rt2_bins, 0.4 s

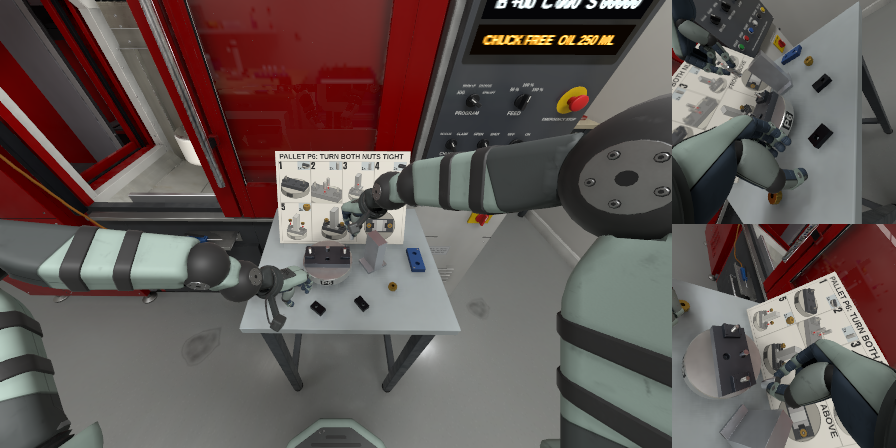R 549 -40 1065, -1 -1 -100, 84 55 -1, 2, tips 13 29 104, 13 48 105, 6 38 53, -9 35 47. L 418 94 965, 0 -1 -100, -77 64 -1, 36, tips 13 -15 104, 18 -63 105, 3 -64 105, -10 -64 102. Base. Head 0 43. Camera 137 1 1480, 72 0 -69, 0 -100 0

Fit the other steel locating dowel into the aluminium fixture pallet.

0 120 168 98 128 127 131 255 128 128 128 128 128 128 128 128 128 128 128 128 128 128 128 128 128 128 141 128 128 128 128 128 128 128 128 128 128 128 128 128 128 128 128 128
